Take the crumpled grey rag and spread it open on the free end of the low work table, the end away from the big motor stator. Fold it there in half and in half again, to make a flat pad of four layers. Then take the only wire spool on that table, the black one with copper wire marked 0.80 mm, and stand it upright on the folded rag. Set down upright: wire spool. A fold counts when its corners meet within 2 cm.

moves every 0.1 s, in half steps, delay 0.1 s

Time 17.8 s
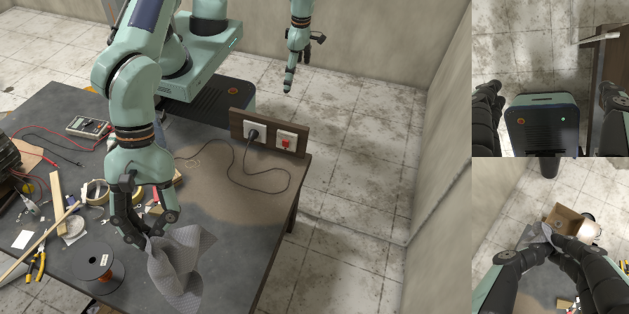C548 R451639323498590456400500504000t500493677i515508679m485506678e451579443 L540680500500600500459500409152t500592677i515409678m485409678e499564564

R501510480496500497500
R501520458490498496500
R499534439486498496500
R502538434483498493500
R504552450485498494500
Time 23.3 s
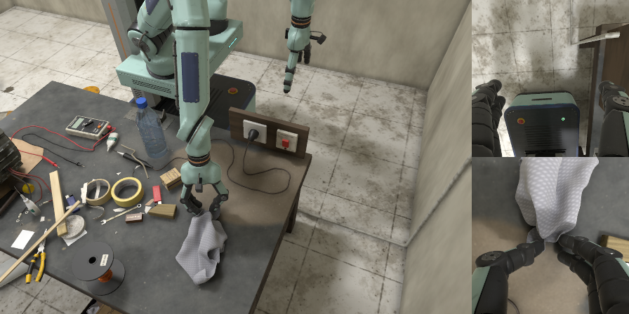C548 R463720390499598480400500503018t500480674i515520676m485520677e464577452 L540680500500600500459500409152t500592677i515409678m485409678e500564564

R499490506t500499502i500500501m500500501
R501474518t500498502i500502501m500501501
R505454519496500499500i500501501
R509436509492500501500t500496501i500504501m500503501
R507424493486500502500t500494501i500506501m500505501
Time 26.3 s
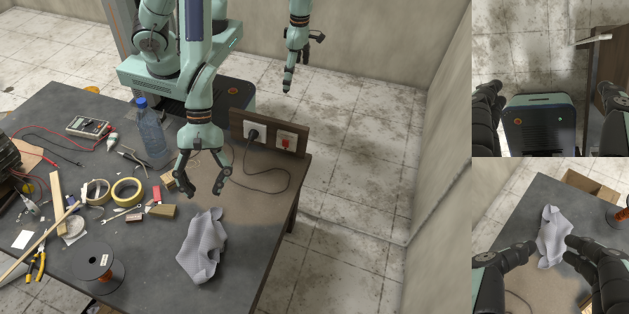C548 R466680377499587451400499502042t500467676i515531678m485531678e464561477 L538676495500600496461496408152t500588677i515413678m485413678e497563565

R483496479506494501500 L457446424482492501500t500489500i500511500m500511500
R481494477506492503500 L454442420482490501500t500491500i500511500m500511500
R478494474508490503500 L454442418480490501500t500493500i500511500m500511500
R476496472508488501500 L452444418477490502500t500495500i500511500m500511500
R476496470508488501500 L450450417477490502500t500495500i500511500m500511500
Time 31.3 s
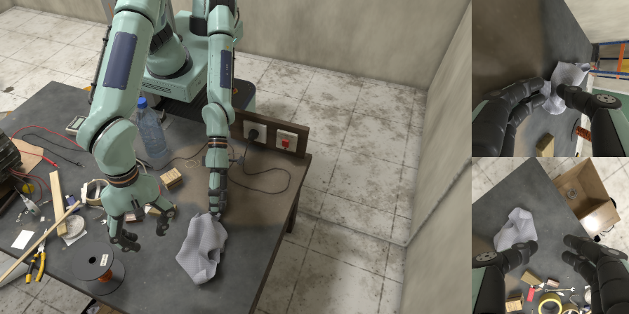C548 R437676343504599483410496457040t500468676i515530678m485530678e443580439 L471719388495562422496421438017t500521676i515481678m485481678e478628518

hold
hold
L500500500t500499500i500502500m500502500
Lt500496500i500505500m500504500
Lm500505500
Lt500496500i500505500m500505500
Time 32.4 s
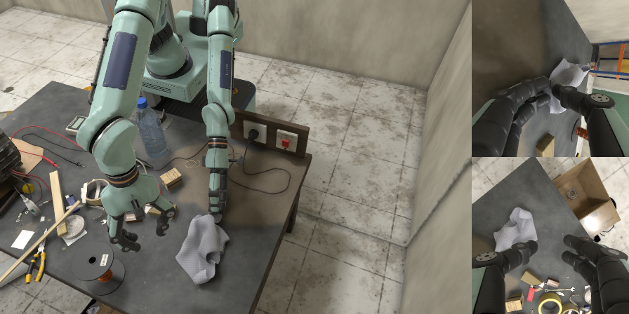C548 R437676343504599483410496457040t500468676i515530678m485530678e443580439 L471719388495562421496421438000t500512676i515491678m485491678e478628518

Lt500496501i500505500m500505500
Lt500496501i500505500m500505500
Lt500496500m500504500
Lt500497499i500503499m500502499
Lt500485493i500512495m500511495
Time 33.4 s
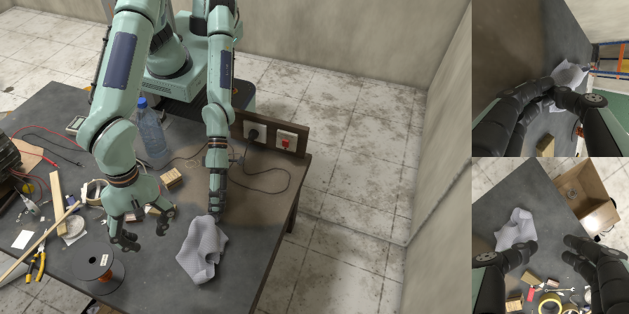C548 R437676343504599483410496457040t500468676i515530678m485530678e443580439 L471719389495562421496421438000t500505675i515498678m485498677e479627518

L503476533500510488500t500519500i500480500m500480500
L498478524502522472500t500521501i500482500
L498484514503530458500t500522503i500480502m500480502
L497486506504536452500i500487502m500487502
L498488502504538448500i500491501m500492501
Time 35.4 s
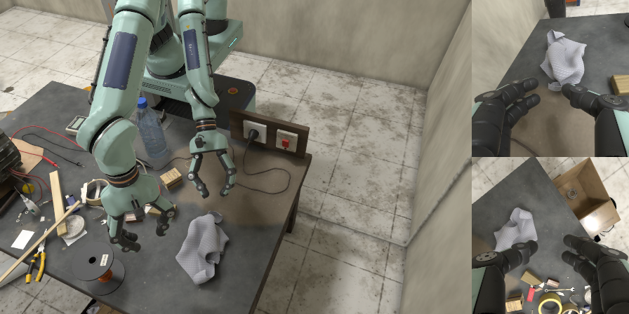C548 R437676343504599483410496457040t500468676i515530678m485530678e443580439 L471707395510565425402520504036t500530676i515472678m485472678e457612521

R532516515501474504500 L506486515498496510500
R549526524503462505500 L511480522496492514500
R558532527505452507500 L514476525496490514500
R566538531507444507500 L518474529495488517500
R572538534507440507500 L521470532495488519500
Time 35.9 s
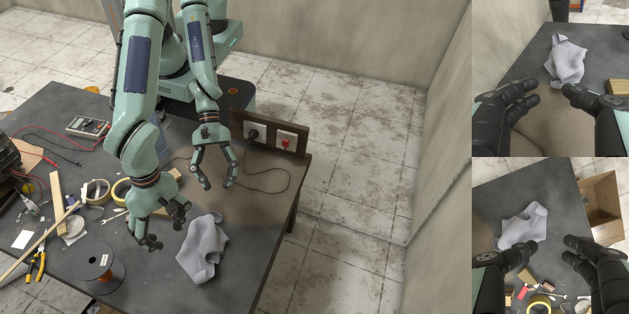C548 R450683349504599488432494427040t500468676i515530678m485530678e446580440 L474702401508564423400508496036t500530676i515472678m485472678e460603524

R571538536507440507500 L521470534495488519500
R571538536507440507500 L519470533495486519500
R570540533505440507500 L519470533493486519500e523458524
R570542533505442507500 L517468533493488519500e527460524
R563546534505450507500 L519470533495488519500e530462525
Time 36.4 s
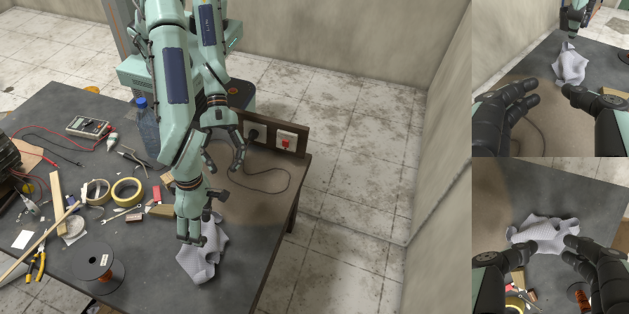C548 R469694358502600496483496402040t500468676i515530678m485530678e452584439 L479693410506560420402489484036t500530676i515472678m485472678e467591530

R552550530505462505500 L519470531495488519500e532464525
R532556525504478503500 L516474529495490517500
R519556521 L514478527496490515500
R509550518 L511482520496492512500
R506540515 L508486513498494510500
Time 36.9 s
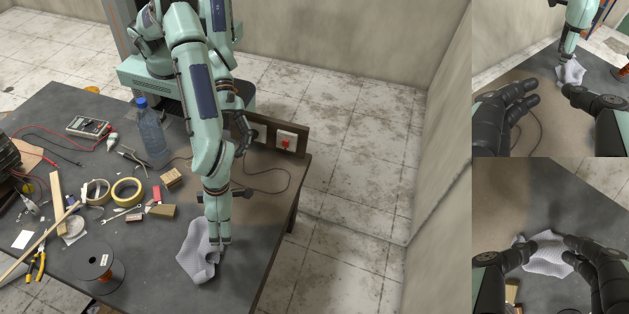C548 R478708365499600498501498400040t500468676i515530678m485530678e458590438 L483687417505557418407474475036t500530676i515472678m485472678e474583536

R503522509 L505494507
R502506502 L502498502
hold
hold
R498516502
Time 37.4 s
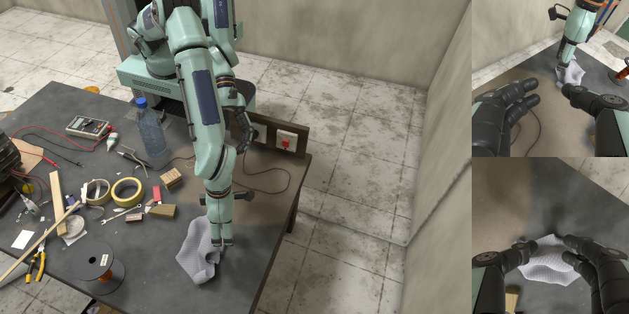C548 R478711366500600498501498400040t500468676i515530678m485530678e459591438 L483686418505558419408472474036t500530676i515472678m485472678e476582537

R496532501
R494540501500498500500
R496536501
R495530503
R495526503
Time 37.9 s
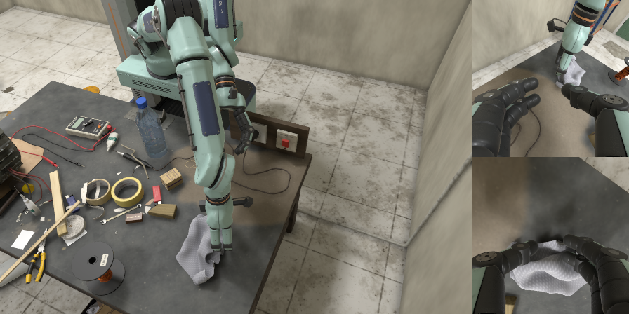C548 R477720367500600498502498400040t500468676i515530678m485530678e459595435 L483686418505558419408472474036t500530676i515472678m485472678e476582537

R498516502
hold
hold
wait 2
R500502500
hold
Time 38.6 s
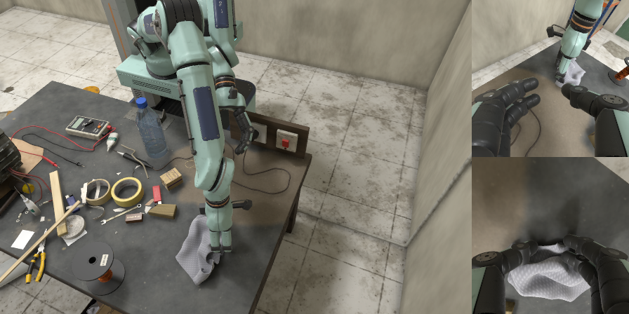C548 R477722367500600498502498400040t500468676i515530678m485530678e460596435 L483686418505558418408472474036t500530676i515472678m485472678e476582537

R500504500
R500504500
R500506500
Rm500502501
Rm500503501
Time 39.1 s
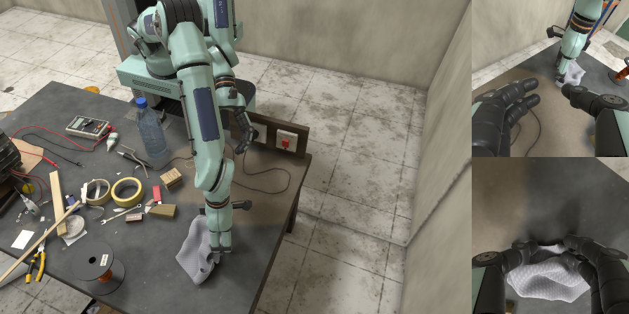C548 R477723367500600498502498400039t500468676i515530678m485529677e460597434 L483686418505558418408472474036t500530676i515472678m485472678e476582537

hold
Rm500504502
Rm500503502
Rt500503500i500496500m500498501
Rt500505500i500495500m500496500
R500506502i500495500m500495500
Rt500505500i500495500
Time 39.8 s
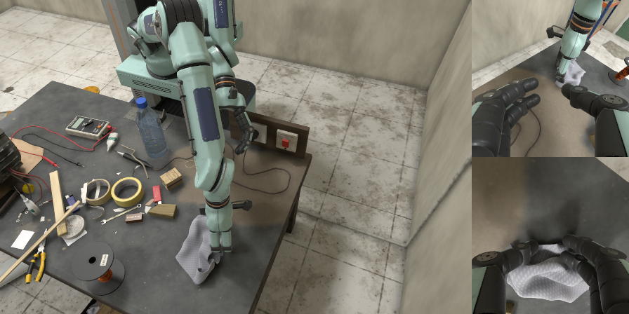C548 R477723366500600498502498400033t500471676i515527678m485527678e460597434 L483686418505558418408472474036t500530676i515472678m485472678e476582537

Rt500505500i500495500m500496500
R502506502i500495500m500495500
Rt500505500i500495500m500500501
Rt500505500i500495500
R499508504t500505500i500495500m500501500
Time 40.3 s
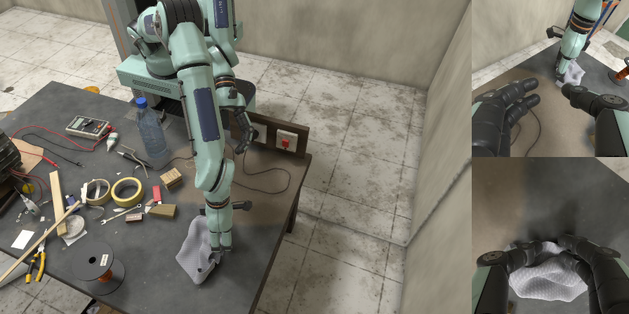C548 R477723366500600497502497400023t500478676i515520678m485525678e460597434 L483686418505558418408472474036t500530676i515472678m485472678e476582537

Rt500505500i500495500
Rt500505500i500495500
Rt500505500i500495500
Rt500501500i500495500
Ri500494499m500500501
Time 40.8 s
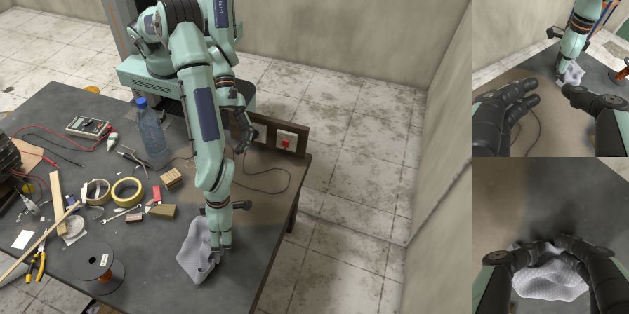C548 R477723367500600498502498400016t500482677i515513678m485527678e460597434 L483686418505558418408472474036t500530676i515472678m485472678e476582537

R500506500i500494500
Ri500495500
Ri500495500
R500508502t500502499i500498500
Rt500514495i500492496m500490498
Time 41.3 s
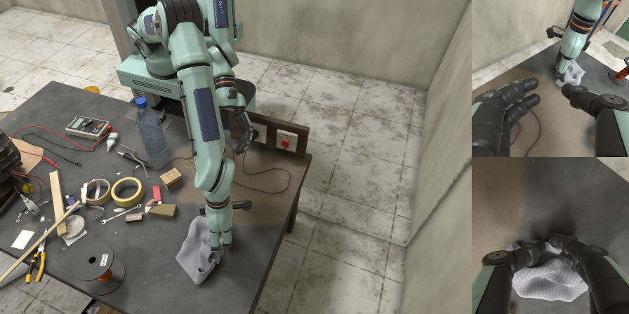C548 R477723367500600498502498400013t500481677i515506678m485527678e460597434 L483686418505558418408472474036t500530676i515472678m485472678e476582537

Rt500524489i500484492m500482494
Rt500529484i500479488m500476491
Rt500521488i500482490m500479492
Rt500518490m500487496
R502502500i500482491
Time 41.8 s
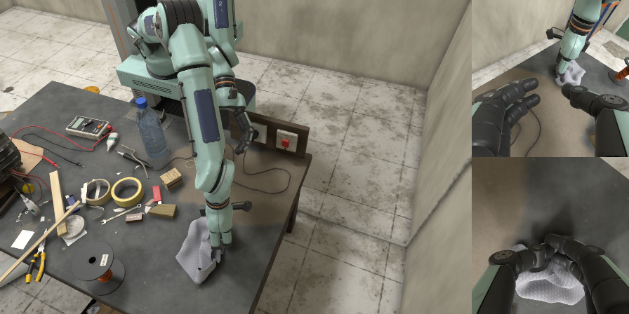C548 R477724367500600498502498400000t500496671i515500675m485512673e460597434 L483686418505558418408472474036t500530676i515472678m485472678e476582537

R500504500t500518490
R500506500t500519489i500481490
Rm500488495
hold
hold
R500508502
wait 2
R502484498
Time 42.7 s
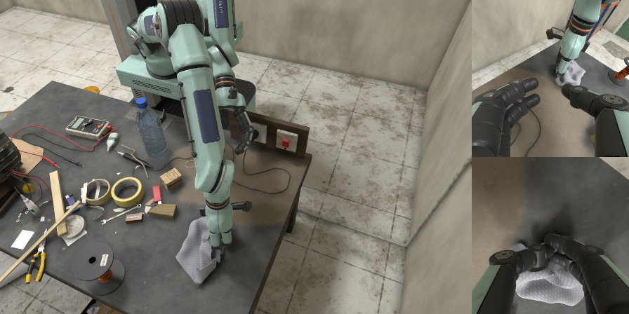C548 R477724367500600498502498400000t500496672i515500676m485512674e460597434 L483686418505558418408472474036t500530676i515472678m485472678e476582537

R505466497
R504448490
R502440484
R498436473
R493432465
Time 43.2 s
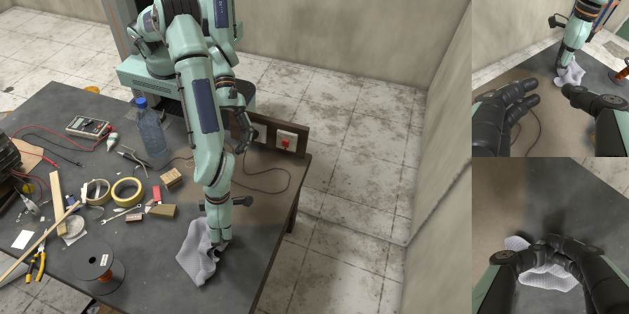C548 R478713364500600498502498400000t500496672i515500676m485512674e458592436 L483686418505558419408472474036t500530676i515472678m485472678e476582537

R490432460
R490434460
R493442467
R496456475
R496476485
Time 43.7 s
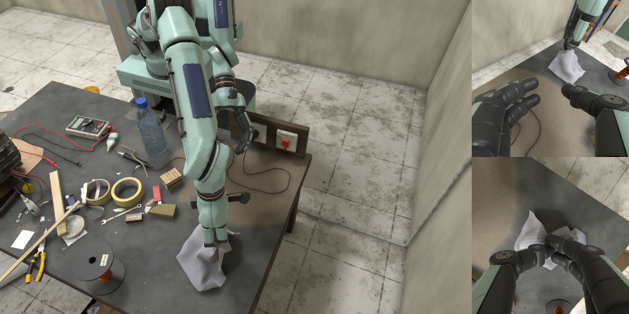C548 R475696354500600498502498400000t500496672i515500676m485512674e455592435 L483686418505558418408472474036t500530676i515472678m485472678e476582537

hold
hold
hold
hold
hold
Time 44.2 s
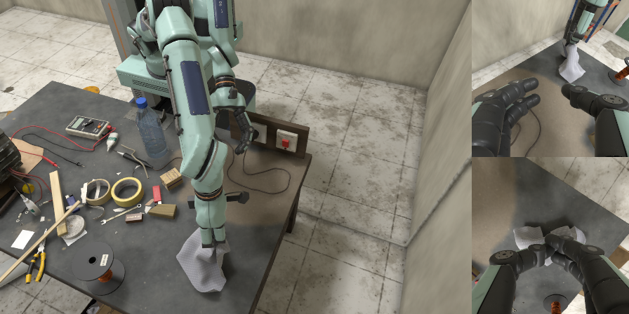C548 R475694353500600498502498400000t500496672i515500676m485512674e454592435 L483686418505558419408472474036t500530676i515472678m485472678e476582537

hold
hold
R498480500
R496458499
R492436501
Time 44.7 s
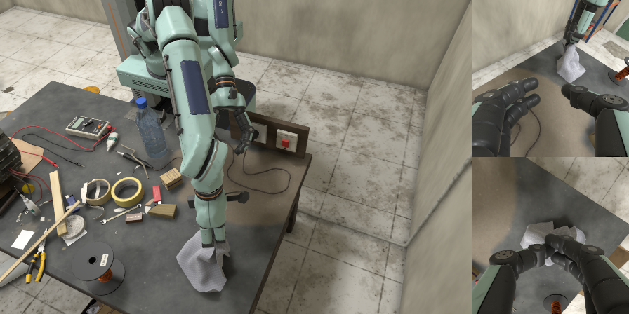C548 R475691353500600498502498400000t500496672i515500676m485512674e454590436 L483686418505558419408472474036t500530676i515472678m485472678e476582537

R490428500
R490422500
R490420500
R490420500
R490420500
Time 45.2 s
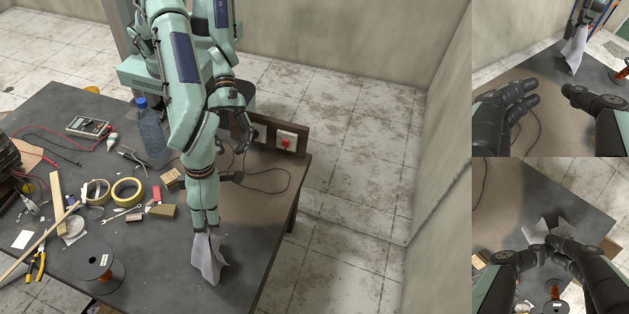C548 R472671353500600498502498400000t500496672i515500676m485512674e450583439 L483686418505558418408472474036t500530676i515472678m485472678e476582537

R490422498
R492426499
R492440501
R494454501
R496476499
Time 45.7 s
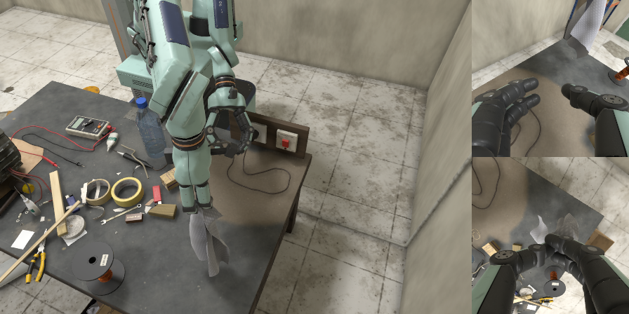C548 R470652353500600498502498400000t500496672i515500676m485511674e447580441 L483686418505558418408472474036t500530676i515472678m485472678e476582537

Ri500481490
hold
hold
hold
hold
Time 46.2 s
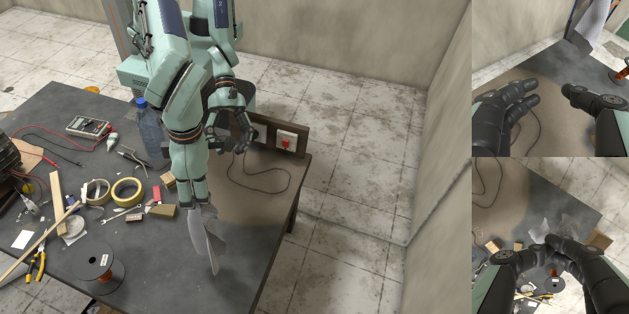C548 R470651353500600498502498400000t500496672i515500676m485511674e447581440 L483686418505558419408472474036t500530676i515472678m485472678e476582537

hold
hold
L497498491491504493500
L493496481484510485500
L489494470477516478500
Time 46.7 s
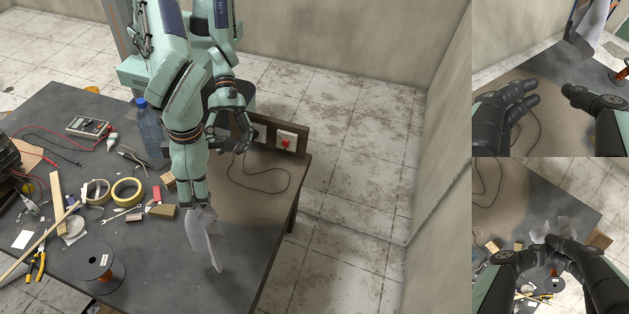C548 R470651353500600498502498400000t500496672i515500676m485511674e447581440 L483686417505554416406474477036t500530676i515472678m485472678e475584536

L488492464470520473500
L486492461466522472500
L488494462468522473500
L491494468473518478500e502542476
L494496477480512485500
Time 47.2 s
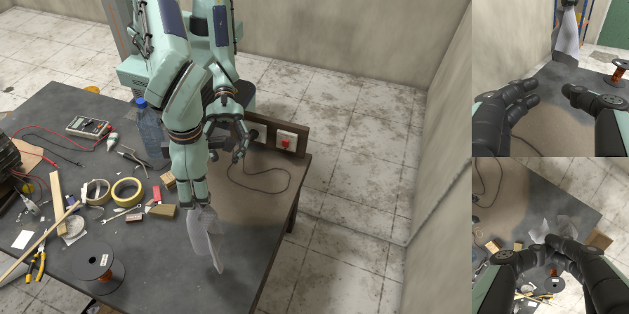C548 R470651353500600498502498400000t500496672i515500676m485511674e447581440 L479683407499530405400495500036t500530676i515472678m485472678e475594529

L496498489489506492500
hold
L500498500
L500500500
hold
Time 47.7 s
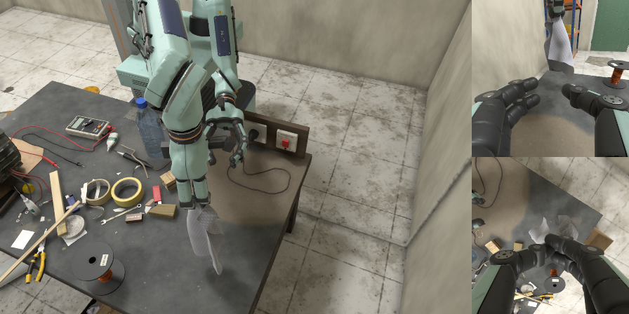C548 R470651353500600498502498400000t500496672i515500676m485511674e447581440 L479682405496524403400500504036t500530676i515472678m485472678e475597528

hold
hold
hold
hold
hold
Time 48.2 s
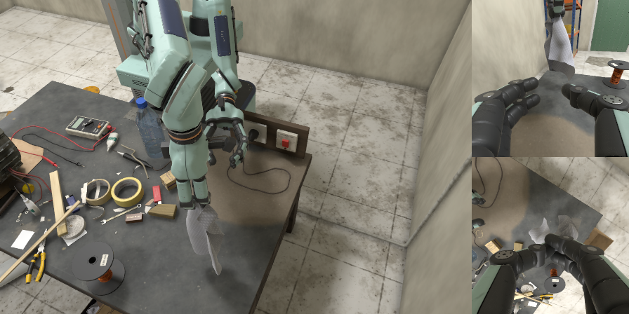C548 R470651353500600498502498400000t500496672i515500676m485511674e447581440 L479682405496524403400500504036t500530676i515472678m485472678e475597528

hold
hold
hold
hold
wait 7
R501498504500490500500 L498500498500502500500
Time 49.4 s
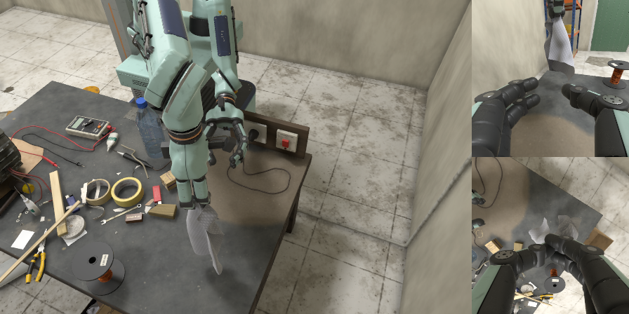C548 R470651353500600498502498400000t500496672i515500676m485511674e447581440 L479682405496524403400500504036t500530676i515472678m485472678e475597528

R503498507500478500500 L497500495
R505498509500466500500 L495498493502502500500
R504500511500456500500 L495498493502502500500
R504498513500450500500 L495498493502504498500
R506498513500448500500 L495500495502504498500
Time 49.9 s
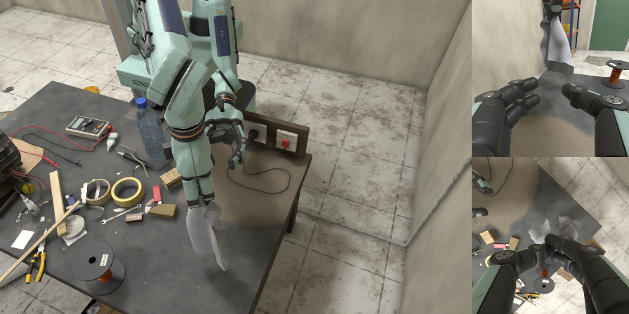C548 R470651355500600498530498405000t500496672i515500676m485511674e445578442 L478682403495525403400500506036t500530676i515472678m485472678e475597527

R506500511502446500500t500519489m500488495 L495500493502502500500
R506500511502446500500 L493500493502502500500
R506500511500448502500 L493500493502504500500
R504498513500448502500i500480489 L495498495502504500500
R506498513500446500500t500520489 L495500495504504501500
